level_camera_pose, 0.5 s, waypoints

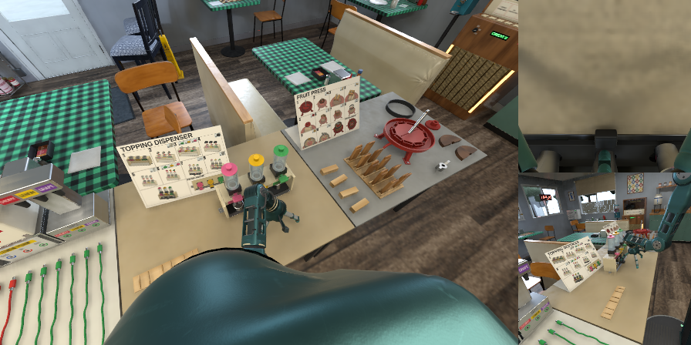R 56 829 328, -1 100 3, -100 -1 7, 148, tips 0 -109 135, 94 54 138, -94 54 138. Base. Head -25 55. Camera 847, 0 82 57, 100 0 0
R514707332499600503400499507148t500500500i500500500m500500500 B500500500 E500500

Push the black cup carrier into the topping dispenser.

R513707334i500501500m500500499
